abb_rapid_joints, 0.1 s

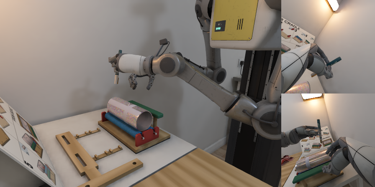R joints -25 12 -15 140 29 -45 35, 424 -142 157, 30 76 -57, 95 -21 22, 43, tips 14 21 134, 25 80 135, 6 81 135, -11 81 131. L joints 5 3 -41 118 -1 -35 80, 530 -112 259, 20 -95 -24, -97 -16 -18, 0, tips 18 -39 122, 19 -64 123, 7 -48 70, -11 -46 62. Torso joints 820. Base. Camera 635 615 351, -25 -93 -28, -97 26 1
T_ROB_R: MoveAbsJ [-24.8,12.3,-15.3,140.4,28.5,-45.4,35.5], vmax, fine, tool0;
T_ROB_R: g_MoveTo 43.1;
T_ROB_R: Set_thumb [13.7,21.2,134.4];
T_ROB_R: Set_index [24.7,80.2,135.1];
T_ROB_R: Set_middle [6.3,80.7,135.2];
T_ROB_R: Set_ring [-11.1,81.3,131.3];
T_ROB_L: MoveAbsJ [5.2,2.8,-41.4,118.1,-1.1,-34.5,79.6], vmax, fine, tool0;
T_ROB_L: g_MoveTo 0.2;
T_ROB_L: Set_thumb [17.8,-39.2,122.0];
T_ROB_L: Set_index [19.0,-63.6,123.2];
T_ROB_L: Set_middle [6.9,-47.7,70.2];
T_ROB_L: Set_ring [-10.8,-46.3,61.8];
Set_torso [820.5];
Set_base [0.0,0.0,0.0];

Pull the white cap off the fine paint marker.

T_ROB_R: MoveAbsJ [-24.7,12.3,-16.4,139.1,28.4,-40.6,41.1], vmax, fine, tool0;
T_ROB_R: g_MoveTo 43.2;
T_ROB_R: Set_thumb [13.5,21.0,134.4];
T_ROB_R: Set_middle [6.3,80.7,135.1];
T_ROB_R: Set_ring [-11.1,81.1,131.3];
T_ROB_L: MoveAbsJ [-0.2,-1.3,-40.3,118.8,-5.2,-31.9,82.5], vmax, fine, tool0;
T_ROB_L: g_MoveTo 0.0;
T_ROB_L: Set_thumb [18.6,-43.4,120.7];
T_ROB_L: Set_index [19.7,-59.0,121.3];
T_ROB_L: Set_middle [6.9,-47.8,70.1];
T_ROB_L: Set_ring [-10.7,-46.4,61.8];
Set_base [0.1,0.0,0.0];
